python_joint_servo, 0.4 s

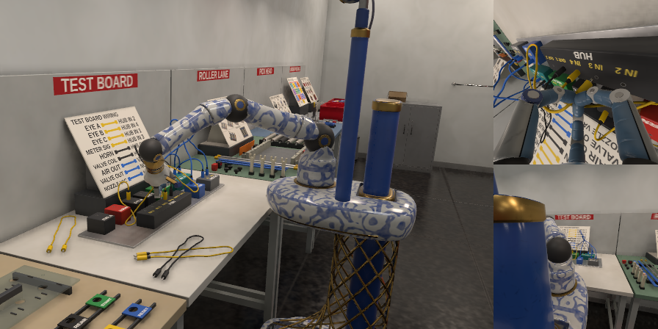R joints -32 66 25 57 -61 91 13, 572 255 114, 25 -66 -71, 69 64 -35, 1, tips 0 -8 134, 6 4 129, -6 8 135. Torso joints 589. Base. Camera -187 1570 597, 31 -92 -25, -94 -33 5
arm.servo_j([-0.556, 1.154, 0.434, 0.988, -1.070, 1.591, 0.233])
arm.gripper.move(0.001)
arm.move_thumb(0.000, -0.008, 0.134)
arm.move_index(0.006, 0.004, 0.129)
arm.move_middle(-0.006, 0.008, 0.135)
torso.move(0.589)
base.move(0.000, 0.000, 0.000)

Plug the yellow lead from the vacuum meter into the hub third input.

arm.servo_j([-0.556, 1.157, 0.432, 0.989, -1.071, 1.588, 0.235])
arm.gripper.move(0.000)
arm.move_thumb(0.000, 0.004, 0.126)
arm.move_index(-0.001, 0.000, 0.124)
arm.move_middle(0.008, -0.004, 0.121)
